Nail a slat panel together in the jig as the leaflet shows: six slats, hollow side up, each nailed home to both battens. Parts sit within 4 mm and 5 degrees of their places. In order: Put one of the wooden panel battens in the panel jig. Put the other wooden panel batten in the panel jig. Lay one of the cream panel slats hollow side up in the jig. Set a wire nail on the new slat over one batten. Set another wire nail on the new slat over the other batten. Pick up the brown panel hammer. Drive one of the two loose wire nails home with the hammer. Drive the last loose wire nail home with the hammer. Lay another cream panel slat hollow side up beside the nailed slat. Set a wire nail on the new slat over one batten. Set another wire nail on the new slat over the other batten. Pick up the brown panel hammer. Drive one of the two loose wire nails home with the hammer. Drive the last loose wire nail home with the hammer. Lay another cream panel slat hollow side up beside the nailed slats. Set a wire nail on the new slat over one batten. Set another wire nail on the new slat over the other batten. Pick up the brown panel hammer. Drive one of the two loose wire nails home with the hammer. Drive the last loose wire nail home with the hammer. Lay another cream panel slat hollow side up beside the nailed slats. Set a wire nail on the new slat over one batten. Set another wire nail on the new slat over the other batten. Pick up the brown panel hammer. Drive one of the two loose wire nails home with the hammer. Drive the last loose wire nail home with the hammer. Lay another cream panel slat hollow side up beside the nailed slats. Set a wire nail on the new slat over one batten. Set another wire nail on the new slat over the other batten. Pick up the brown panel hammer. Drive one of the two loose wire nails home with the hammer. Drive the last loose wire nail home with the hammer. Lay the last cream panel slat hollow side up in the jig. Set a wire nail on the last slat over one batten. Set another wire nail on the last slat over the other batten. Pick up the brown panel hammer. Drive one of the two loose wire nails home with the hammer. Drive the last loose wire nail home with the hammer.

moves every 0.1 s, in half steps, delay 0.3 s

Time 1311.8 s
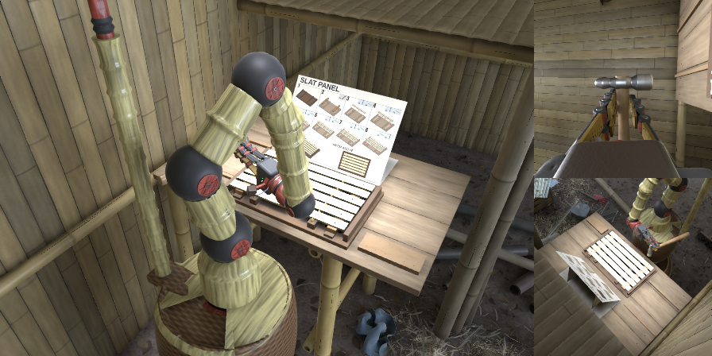C538 R476680521435482574490598515024e495593450

hold
R500496497
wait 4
R503496497
R504496496
hold
hold
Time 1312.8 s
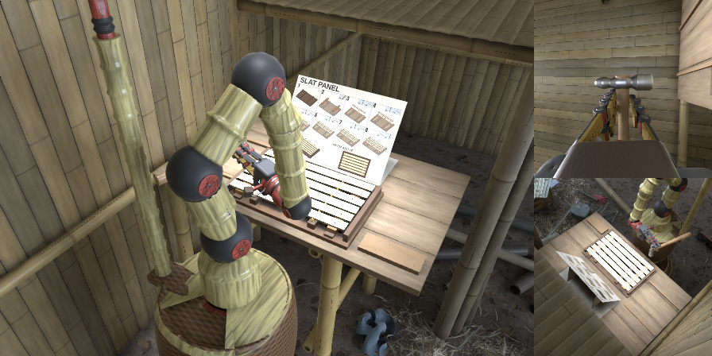C538 R474680521435480573489598516024e495594451

hold
R488628519478500480500
R481718531461500466500
R495562509490500494500
R513360479521500519500
R500450482504500501500
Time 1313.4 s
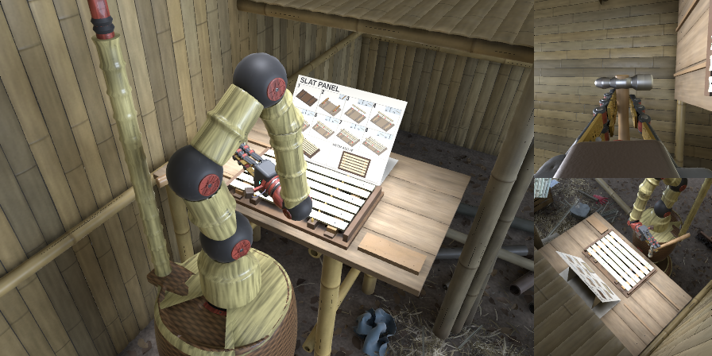C538 R473689522434488574495599511024e498596454

R483632507479500479500
R499544510497500500500
R516364488523498523500
R502450486503498503500
R480630501479500479500
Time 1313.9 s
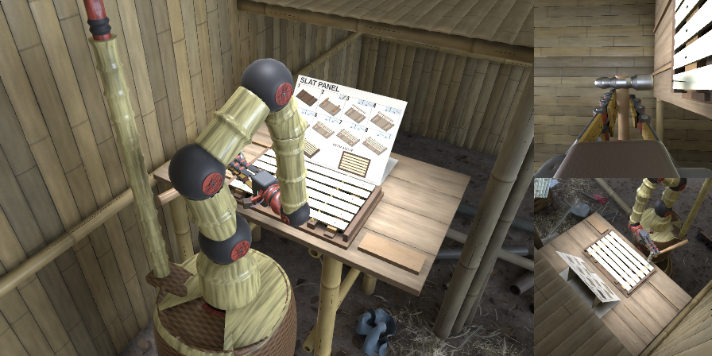C538 R471703523434498575502600504024e503602459

R498542506497500500500
R519342485526498525500
R514316469528498522500
R498416475
R503486497
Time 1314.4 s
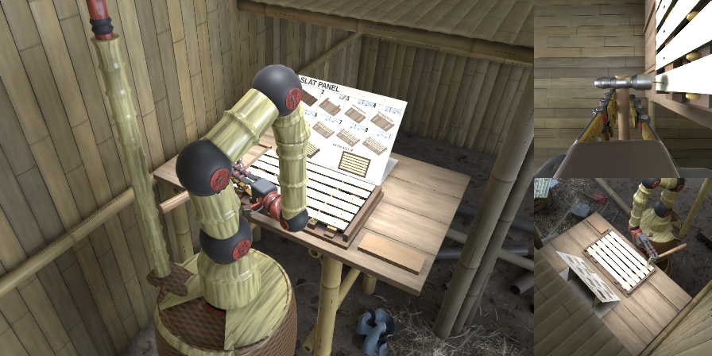C538 R472703524434495575498600505024e504603460

hold
hold
hold
hold
hold
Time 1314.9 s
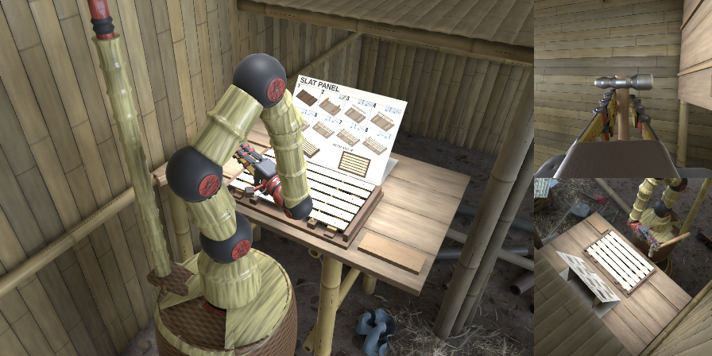C538 R474680521434480572489598517024e496594451

hold
R503502500499502501500
R502528504494502498500
R491636519473502479500
R483710525461502466500
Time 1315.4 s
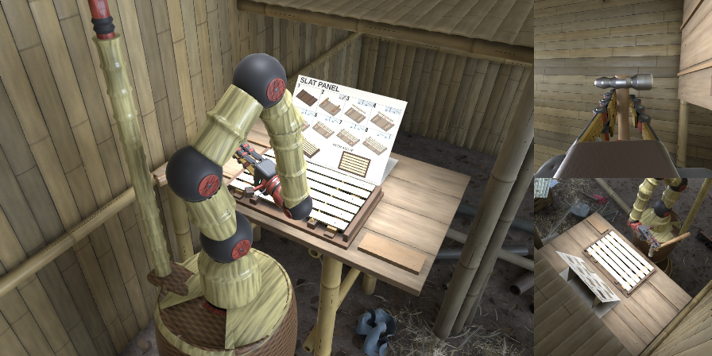C538 R474680521434480572489598517024e496594451

R496550504490502494500
R513360479521500521500
R502454486503500503500
R483632507477500477500
R496542507496500499500
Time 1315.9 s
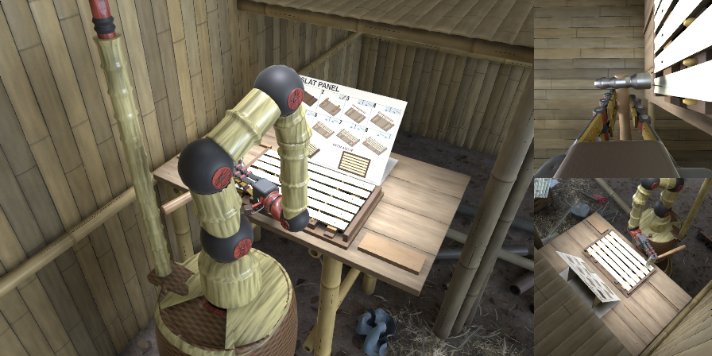C538 R472704525434496575499600504024e504604460

R515360486523500523500
R503452487503500503500
R483628504479498479500
R498540506499500499500
R516362488523500523500e462448456
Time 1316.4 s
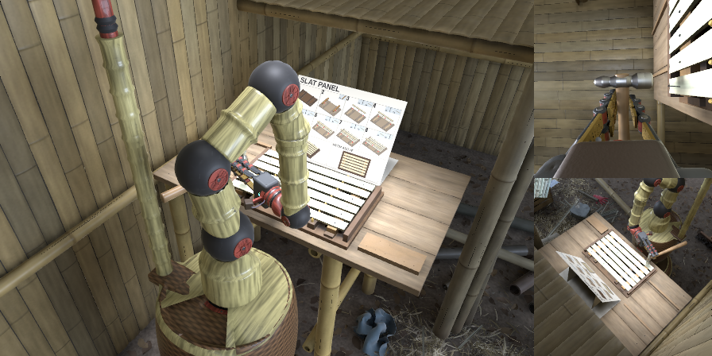C538 R474693524435490575495600508023e499598455

R503452487501500501500e483468477
R482628503477500477500
R496542504496500499500
R515358486523500523500
R505452488502500504500
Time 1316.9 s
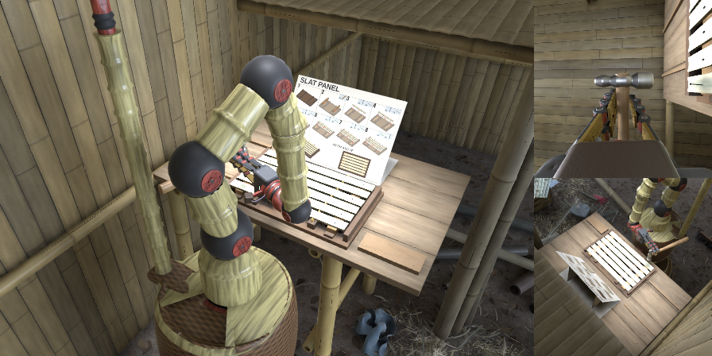C538 R472694522434493575498600507023e500597455

R483628504479500479500
R496538504499500499500
R516358485523500523500
R503450487502498504500
R483628504477498477500
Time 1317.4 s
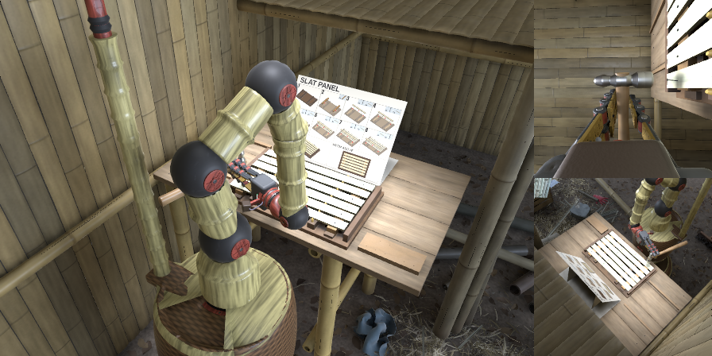C538 R471700522434496575500600505023e505604461

R496538504497500497500
R516358485523500523500
R503450487502500504500
R483628504479500479500
R496538504497500497500
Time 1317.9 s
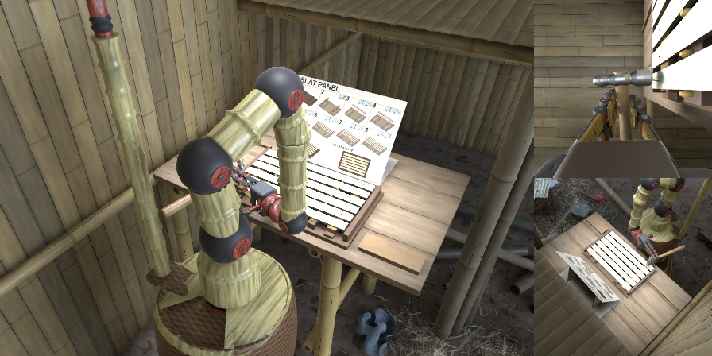C538 R471706524434496575500600505023e505605461

R516360485523500523500
R503450487501500501500
R483628504479500479500
R497538503496500499500
R516360485523500523500
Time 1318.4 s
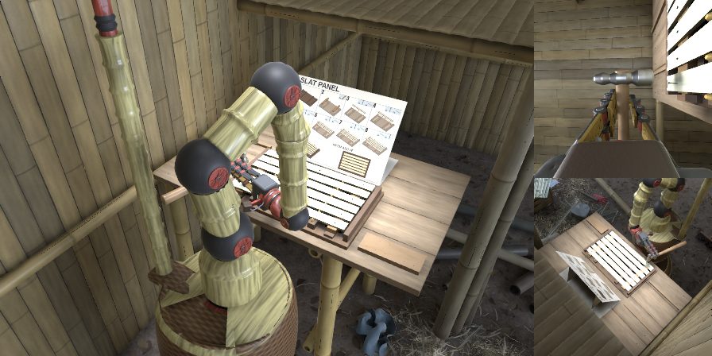C538 R472695523434490575495600508023e501599456

R503450487501500501500
R483626504477500477500
R499538504496500499500
R518360486523500523500
R503450487503500503500
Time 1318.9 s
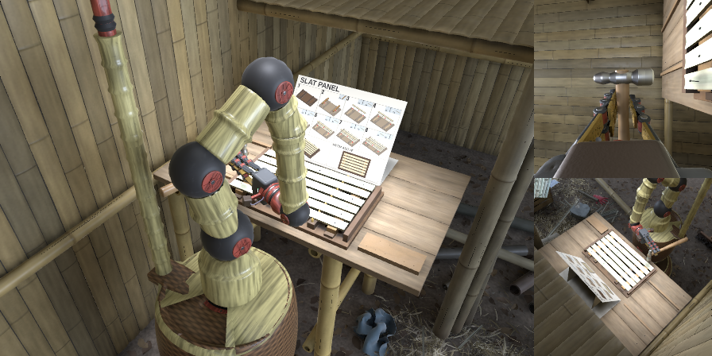C538 R471695521434493575498600507023e500598455

R482626503479500479500
R497538503496500499500
R519338485526500525500
R515316471525498522500
R500414476518498510500
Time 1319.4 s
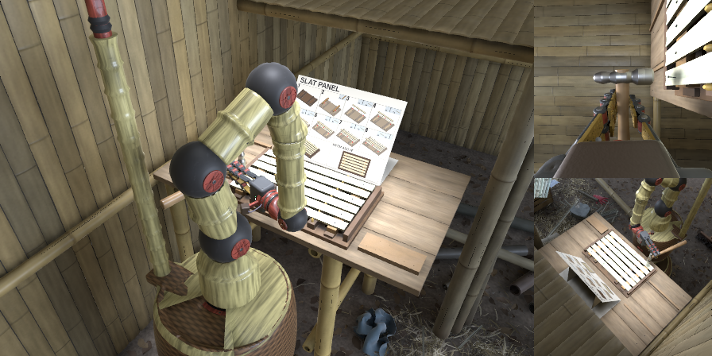C538 R469707522434499575502600503023e505605461

hold
hold
hold
R500490494
R500492494
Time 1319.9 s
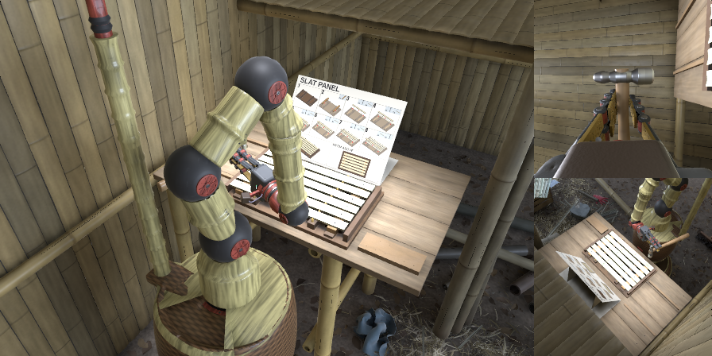C538 R472684520435481573489598516023e497596453

hold
hold
hold
R494494500497500497500
R489516506491500492500
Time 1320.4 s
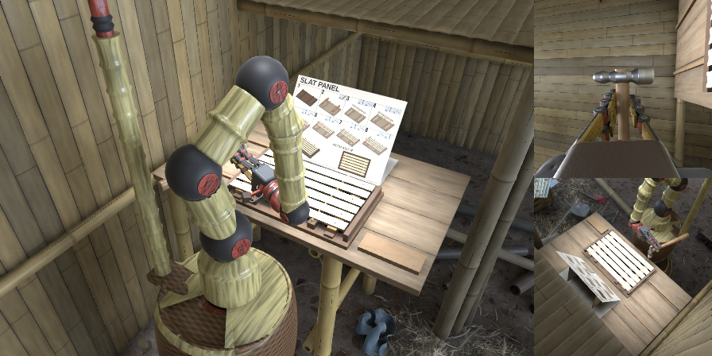C538 R472684520435481573489598516023e497596452

R483630517472502475500
R483710522461502466500e566564577
R499552504490500494500
R513358482521500519500
R502452486501500501500
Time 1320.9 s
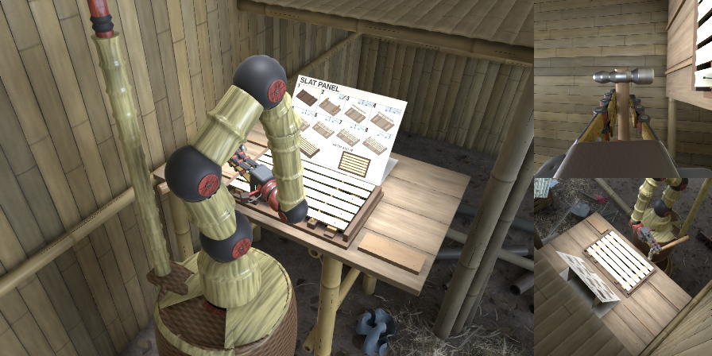C538 R470694522434493575498600507023e498597454

R485630502479500479500
R498542506497500500500
R515362489523500523500
R502452489501500501500
R483628501479500479500
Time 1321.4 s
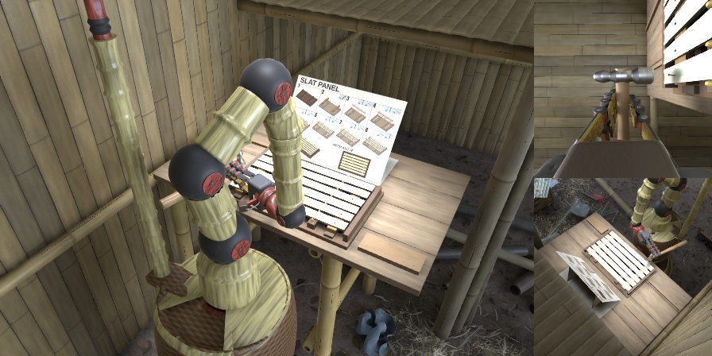C538 R468707522434504575505600500023e502602460

R497538503497500500500
R516360488523498523500
R504452490502500504500
R485626502479500479500
R496536502497500497500
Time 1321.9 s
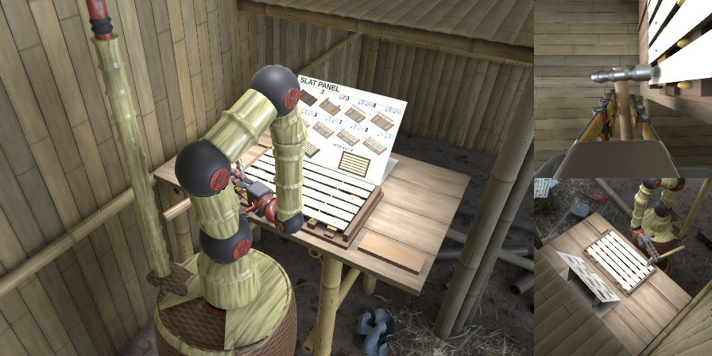C538 R469707523434501575503600502023e503603460

R515358486522500520500
R504452490502500504500
R485628502479500479500
R497538503497500500500
R515358486523500523500
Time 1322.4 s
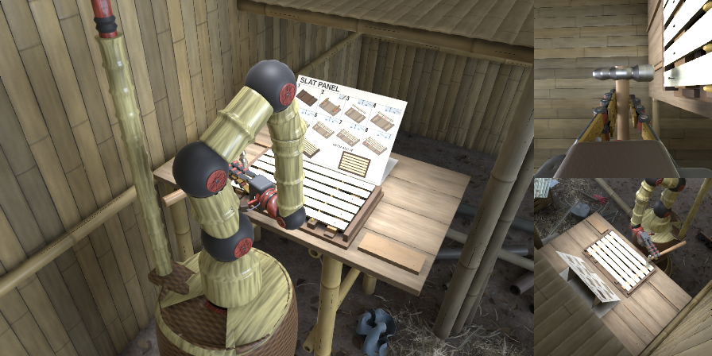C538 R470696522434495575498600505023e498597454

R505450488502500504500
R486626501479500479500
R497536503499500499500e529524531
R513358488524500521500
R504450490502500504500
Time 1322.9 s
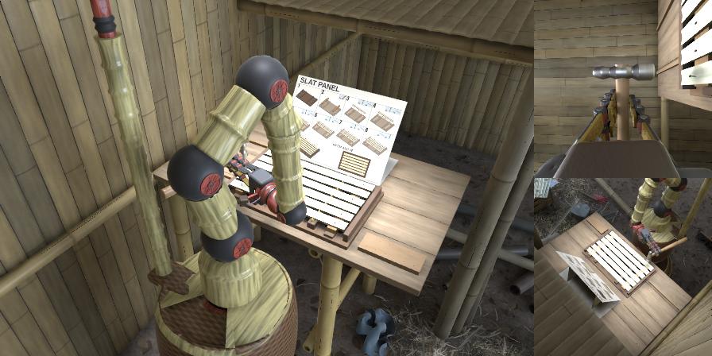C538 R469697521434498575501600503023e497597454

R484630500477498477500
R497538503496500499500
R513358488521500521500
R504452490502500504500
R486628501479500479500
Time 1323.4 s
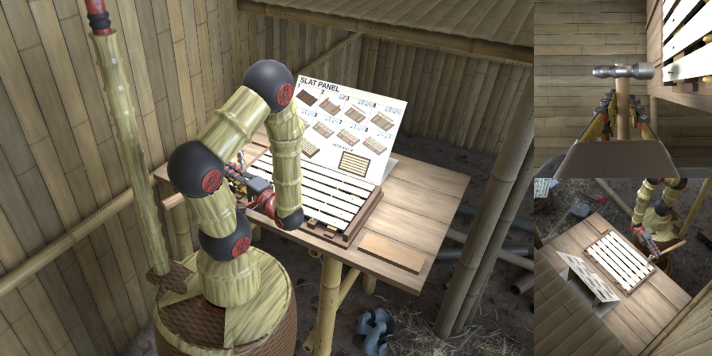C538 R467708521434503575505600500022e503603460

R497538503499500499500
R515358486522500520500
R505452488502500504500
R486628501479500479500
R497538503497500500500
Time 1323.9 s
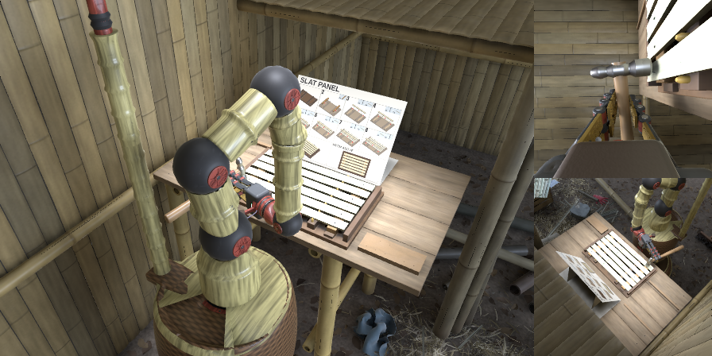C538 R467711522433504575505600500024e503604460

R513358488522500520500
R502450489503500503500
R484626500479498479500
R499538501496500499500
R518338486526500525500
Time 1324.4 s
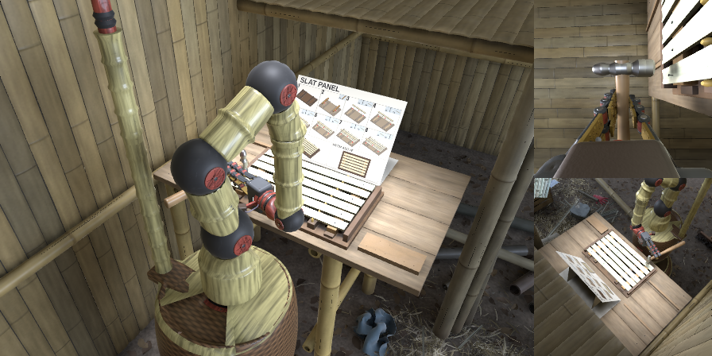C538 R469697521434495575498600505022e498598455

R513318474526498525500
R500412479
R503478497509500505500
R506494502
hold
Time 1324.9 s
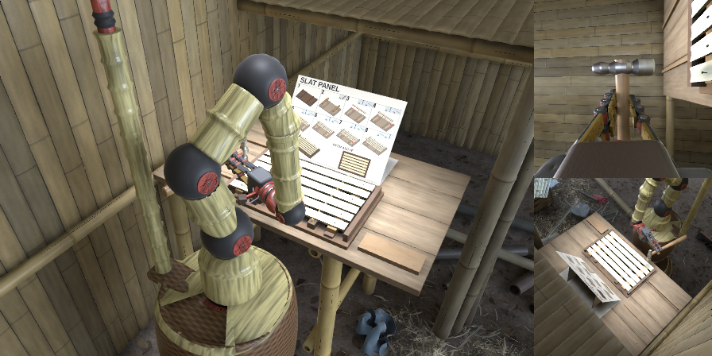C538 R469690520434490575495599509022e494594450

hold
hold
hold
hold
R523496499499500499500
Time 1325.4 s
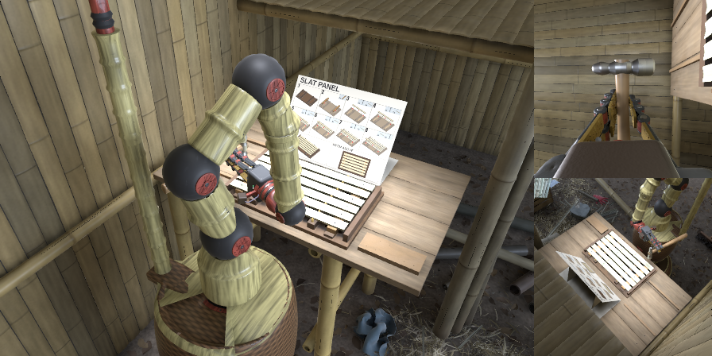C538 R469685519434485574492599513022e495595451

R545496500497500497500
R578494502494498495500
R600496505493500493500
R612496506493500493500
R612496506493500493500
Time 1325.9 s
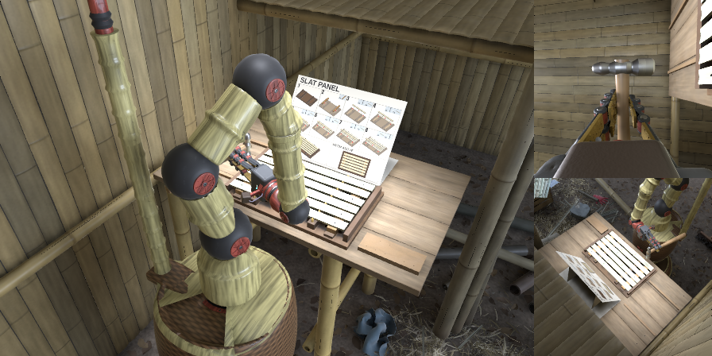C538 R473685519434487574493599511022e496594450

R612494506491500492500
R611496504491502492500
R612496503491502492500
R612498503491502492500
R613498501490502491500
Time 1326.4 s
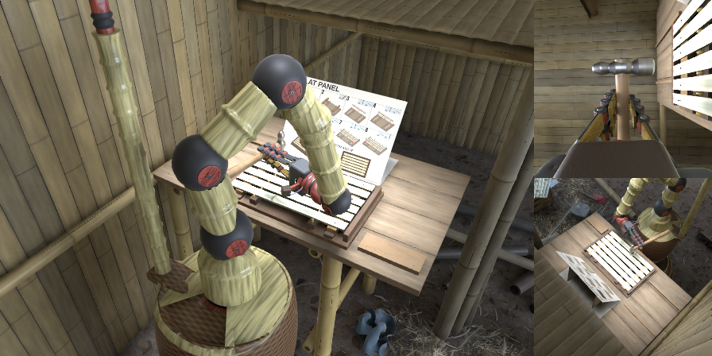C538 R501685521433497574498600503022e506594449

R613500499490500491500
R613502493485500484500
R611506489480500480500
R610506485477500477500
R609508482479500476500
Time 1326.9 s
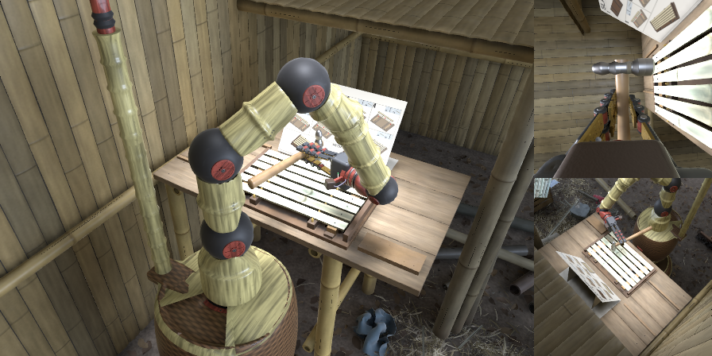C538 R531686521433509574505600493022e518596449

R611508480477498475500
R611510480476498476500
R611510480476500476500
R609510479479500476500
R609508479479498476500
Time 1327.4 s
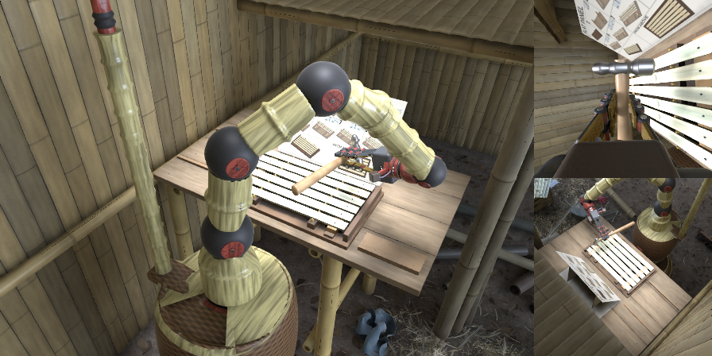C538 R561689517436535568524594474022e527598448

R609508479477498475500
R611510480477500475500
R609512482477500475500
R604518491477498475500
R598524501476496473500
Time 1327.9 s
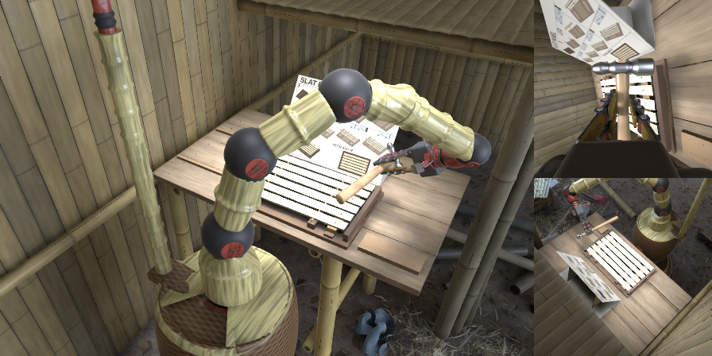C538 R591693512444561556542579456022e539603450

R584526507475494470500
R570526511478490467500
R558526516478488467500
R555528519478488467500
R555532522478490467500
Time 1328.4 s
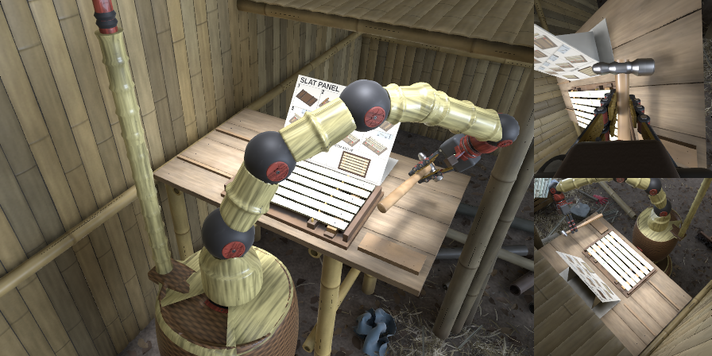C538 R618700510458582539559557443022e550611455

R555534525477488469500
R554534526477488469500
R554534526480488469500
R547542523481490470500
R538550517484492475500
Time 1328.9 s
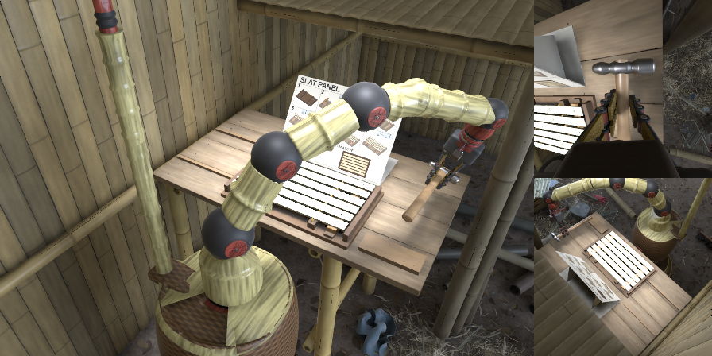C538 R633709515479596517577527442022e552617465

R522558511489494485500
R507560507
R501546501
R499526499503500497500
R497504500
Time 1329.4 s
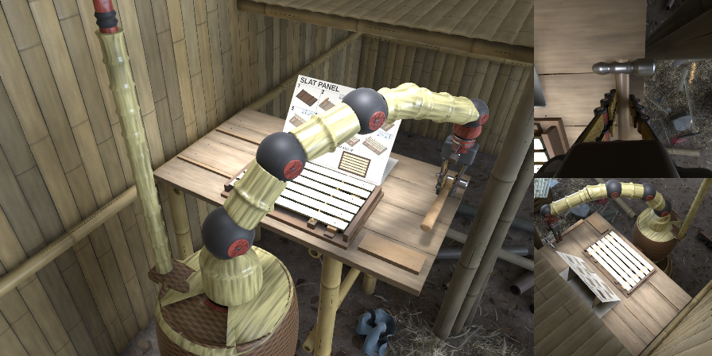C538 R644723520498600500584501446022e555625474

hold
R497496500
hold
R497500497499500501520
hold
